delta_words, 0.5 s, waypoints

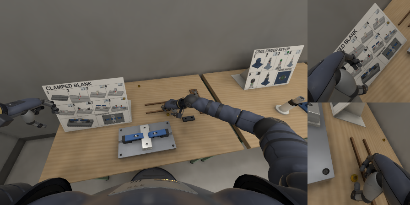R 103 662 397, 0 100 -1, -84 0 55, 19, tips 16 23 106, 17 71 107, 6 44 74, -10 40 66, -22 39 59. L -434 407 221, 0 100 0, -16 0 -99, 49, tips 15 -15 124, 24 -78 125, 6 -79 125, -10 -40 66, -21 -39 60. Base. Camera 679, 0 80 59, 100 0 0

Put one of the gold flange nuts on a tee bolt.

R down 22 ccw 1 open 1t500499501i500500500m500500500r500500500l501500500 L right 0 tipaway 0 open 1t500500500i500500500m500500500r500500499l500500500 B500500500
